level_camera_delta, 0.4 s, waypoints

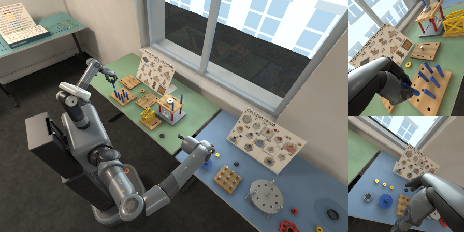R 177 902 473, 0 100 0, 85 0 52, 96, tips 17 -13 122, 29 106 123, 6 107 125, -18 107 121. L -497 1020 1195, 0 100 0, -95 0 -30, 7, tips 17 -33 123, 24 -55 125, 6 -57 124, -14 -43 56. Base. Camera 1207, 2 78 63, 100 -3 0

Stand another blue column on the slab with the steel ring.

R500500500 L652470469500499500493t502487496i499506498m500505498r500500500 B500500500
